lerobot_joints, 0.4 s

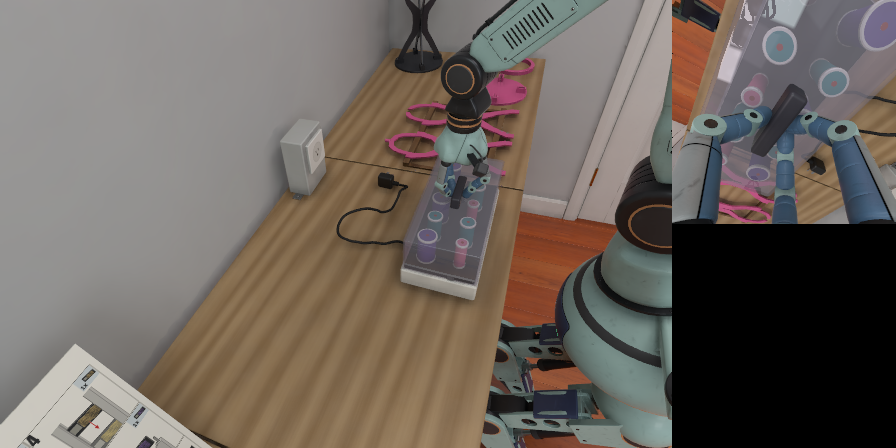R joints 13 -7 133 4 43 -18, 282 -68 144, 0 0 -100, 100 4 0, 11, tips 0 -22 146, 6 7 142, -8 6 142. Torso joints 155. Base. Camera 193 627 716, 34 -64 -69, -92 -39 -9
{"j1.pos": 13.4, "j2.pos": -7.1, "j3.pos": 133.1, "j4.pos": 3.8, "j5.pos": 43.0, "j6.pos": -18.2, "grip.pos": 8, "thumb_x.pos": 0.0, "thumb_y.pos": -21.5, "thumb_z.pos": 145.6, "index_x.pos": 5.7, "index_y.pos": 6.8, "index_z.pos": 142.4, "middle_x.pos": -7.8, "middle_y.pos": 6.5, "middle_z.pos": 142.2, "t1.pos": 155.0, "forward.pos": 0.0, "left.pos": 0.0, "turn_left.pos": 0.0}

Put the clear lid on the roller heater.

{"j1.pos": 13.5, "j2.pos": -7.1, "j3.pos": 133.1, "j4.pos": 3.9, "j5.pos": 43.1, "j6.pos": -18.2, "grip.pos": 26, "thumb_x.pos": 0.0, "thumb_y.pos": -35.4, "thumb_z.pos": 146.0, "index_x.pos": 24.5, "index_y.pos": 15.7, "index_z.pos": 144.6, "middle_x.pos": -24.6, "middle_y.pos": 14.9, "middle_z.pos": 144.4, "t1.pos": 155.0, "forward.pos": 0.0, "left.pos": 0.1, "turn_left.pos": 0.0}
